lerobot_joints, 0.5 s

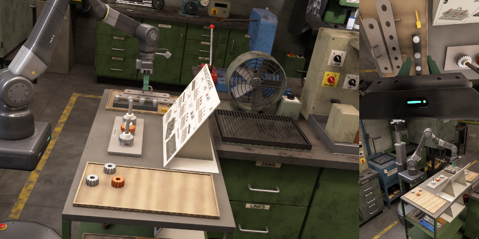R joints -38 37 76 -2 65 37, 533 270 120, 5 -1 -100, 3 -100 1, 42. Torso joints 480. Base. Camera 540 -1416 737, 9 91 -41, 99 -3 13
{"j1.pos": -37.5, "j2.pos": 36.8, "j3.pos": 76.4, "j4.pos": -2.5, "j5.pos": 64.6, "j6.pos": 36.5, "grip.pos": 38, "t1.pos": 480.0, "forward.pos": 0.0, "left.pos": 0.0, "turn_left.pos": 0.0}

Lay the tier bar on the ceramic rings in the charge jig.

{"j1.pos": -42.8, "j2.pos": 47.2, "j3.pos": 63.7, "j4.pos": -0.4, "j5.pos": 68.9, "j6.pos": 42.6, "grip.pos": 38, "t1.pos": 480.0, "forward.pos": 0.1, "left.pos": -0.2, "turn_left.pos": 0.0}
